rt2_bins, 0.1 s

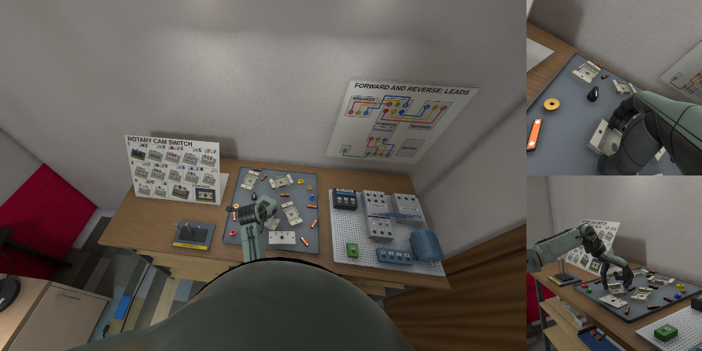R 537 108 16, 0 0 -100, 96 -29 0, 67, tips 20 12 149, 31 99 150, 8 98 150, -13 48 80. Base. Camera 103 15 884, 60 13 -79, 21 -98 0

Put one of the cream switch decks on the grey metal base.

0 128 127 128 128 128 128 108 128 129 128 128 128 128 128 128 128 128 128 128 128 128 128
